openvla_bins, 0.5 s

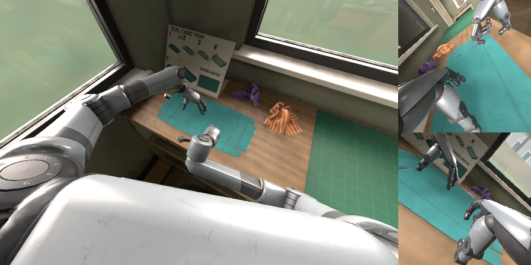R 52 34 661, 7 39 92, 49 -81 31, 29, tips 18 15 108, 27 77 109, 6 44 75, -13 40 67. L -32 -132 762, 0 50 87, -98 -18 10, 96, tips 17 13 122, 29 -106 123, 6 -107 125, -18 -107 121. Base. Head 10 60. Camera 1423, 0 -50 -87

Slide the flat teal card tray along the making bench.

128 128 128 128 128 128 78 128 128 128 128 128 128 128 128 128 128 128 128 128 132 133 128 128 128 255 128 128 128 128 128 128 128 128 128 128 128 128 128 128 128 128 128
